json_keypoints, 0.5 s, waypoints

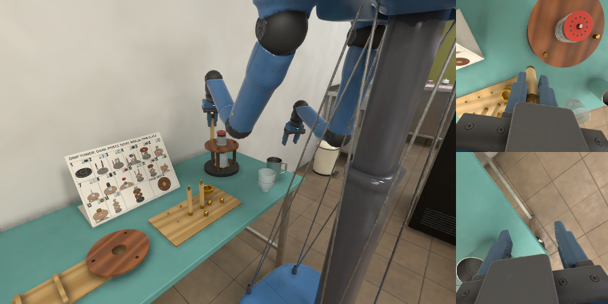R 447 -386 166, 25 -8 -97, -30 -95 0, 65. L 610 45 316, 20 -8 -98, -39 -92 0, 19. Base. Camera -312 683 662, 71 -57 -41, -62 -78 1
{"right": {"points": [417.4, -375.8, 282.0, 459.8, -345.3, 165.9, 434.4, -426.2, 166.3]}, "left": {"points": [586.8, 54.2, 433.4, 602.9, 26.9, 316.1, 617.9, 62.7, 316.2]}, "base": [0.0, 0.0, 0.000]}

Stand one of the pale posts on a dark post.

{"right": {"points": [417.3, -375.9, 282.0, 459.7, -345.2, 166.0, 434.3, -426.1, 166.3]}, "left": {"points": [608.8, 7.6, 429.9, 625.7, -11.4, 312.2, 633.7, 7.4, 312.1]}}
